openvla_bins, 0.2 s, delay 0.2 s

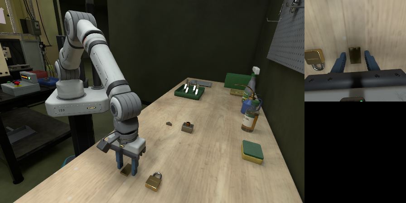R -83 220 502, -5 93 37, -89 -20 40, 46. Camera 409, 5 -93 -38

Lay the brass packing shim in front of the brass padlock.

127 119 125 128 128 128 107
